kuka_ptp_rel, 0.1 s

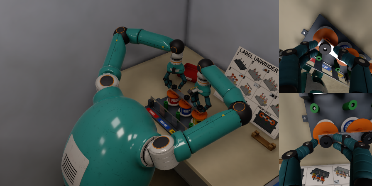R joints 124 41 -74 96 105 -93 -10, 459 11 978, 0 1 -100, -3 100 1, 34, tips 0 -26 145, 12 25 146, -12 25 146. L joints 122 79 -80 115 -71 91 11, 449 212 979, -1 0 -100, 62 -79 -1, 35, tips 0 27 145, 12 -25 147, -12 -25 147. Torso joints 398. Base. Camera -437 -959 2104, 39 68 -63, 86 -51 -2

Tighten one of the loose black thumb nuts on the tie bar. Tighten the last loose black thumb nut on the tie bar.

R: PTP_REL {A1 -0.77, A2 -0.09, A3 0.52, A4 0.04, A5 -0.50, A6 -0.24, A7 -12.45}
R: GRIP(34.3)
L: PTP_REL {A1 0.38, A2 -0.21, A3 -0.96, A4 0.03, A5 -0.08, A6 -0.41, A7 12.53}
L: GRIP(34.7)
SET_torso({t1 1.5})
